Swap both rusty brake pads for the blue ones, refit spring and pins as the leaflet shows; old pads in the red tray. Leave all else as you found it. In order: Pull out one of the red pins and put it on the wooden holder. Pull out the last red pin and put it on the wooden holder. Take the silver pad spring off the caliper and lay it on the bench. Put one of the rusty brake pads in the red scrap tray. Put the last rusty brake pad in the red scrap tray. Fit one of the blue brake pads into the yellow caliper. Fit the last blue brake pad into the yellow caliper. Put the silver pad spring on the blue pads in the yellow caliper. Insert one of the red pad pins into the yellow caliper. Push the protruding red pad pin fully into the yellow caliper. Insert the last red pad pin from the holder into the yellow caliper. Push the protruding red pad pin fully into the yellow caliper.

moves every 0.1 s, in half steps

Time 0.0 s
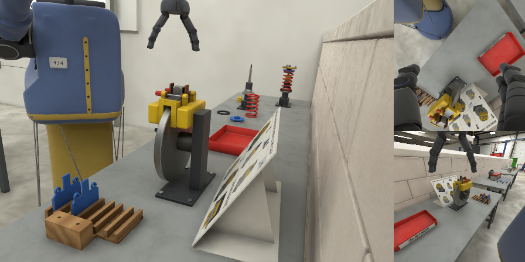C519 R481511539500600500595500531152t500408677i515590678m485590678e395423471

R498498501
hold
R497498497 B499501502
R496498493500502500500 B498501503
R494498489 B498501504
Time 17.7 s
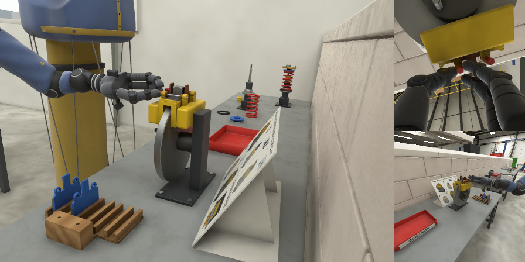C519 R473542456594501466532466588006t500485677i515515679m485513678e320474440

Rt500499499i500499500m500495500
Ri500500499m500495500
Rt500506498i500495498m500497499
Rt500516493i500487495m500491495
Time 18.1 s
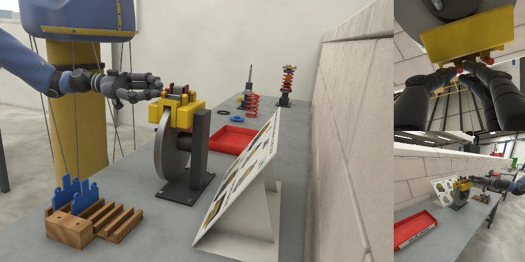C519 R473542456594501466532466588001t500486676i515514678m485507677e320474440

Rt500524489i500480492m500485492
Rt500525487i500478490m500485492
Ri500477490
hold
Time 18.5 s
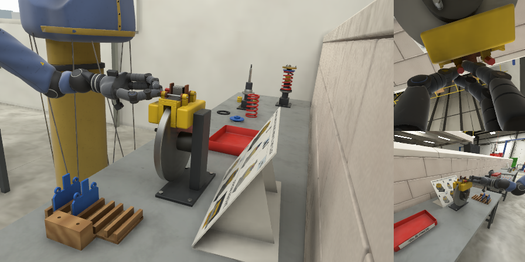C519 R473542456594501466532466588000t500488675i515513678m485499673e320474440

R497496505
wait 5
R495496507
hold
R494496508
R491496508
R489498509
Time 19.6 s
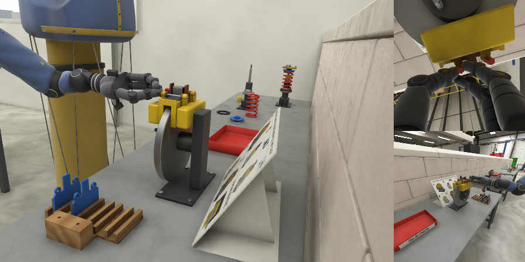C519 R473542456594501466532466588000t500488676i515513678m485499673e319474441

R488498510
R485496510
R483496511t500523488i500476489
R481498511
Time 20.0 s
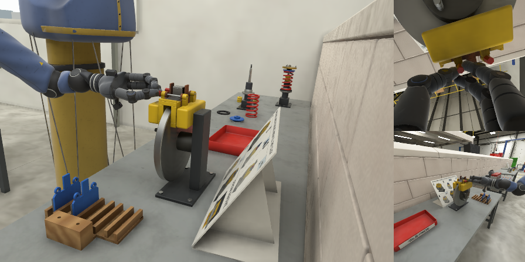C519 R472542456594501466532466588000t500488676i515513678m485499673e318474441

R479498512
R477498513
R477498513
R477498513
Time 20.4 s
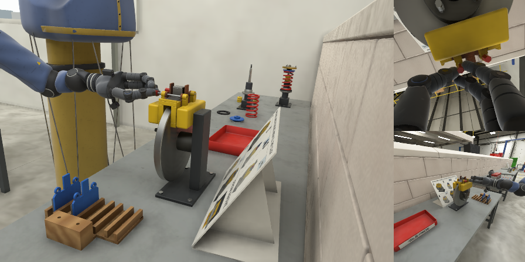C519 R469542457594501466532466588000t500488676i515513679m485499673e316474441

R477498513
R476498515
R473498515
R473498515
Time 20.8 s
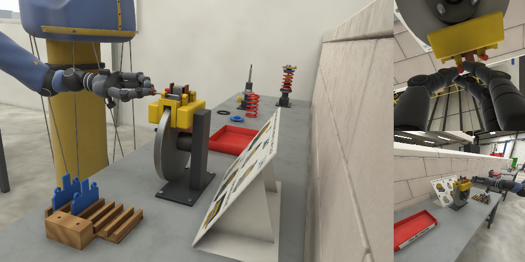C519 R466542459594501466532466588000t500488676i515513679m485499673e314474442

R470498514
R470498514e487492500
R473498515i500475488m500492496
hold
